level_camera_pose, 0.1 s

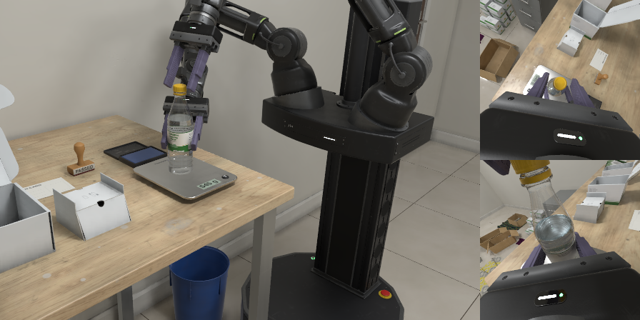R -128 437 1095, -6 43 -90, -100 0 7, 61. L -127 294 1110, -27 83 -50, -89 -1 47, 53. Camera 535, 2 40 92, 100 -4 0
R468609524494543410400500507061 L468574528473583450411499547053

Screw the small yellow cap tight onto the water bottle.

R468609524494543410400500507053 L468574528491582444401500516053
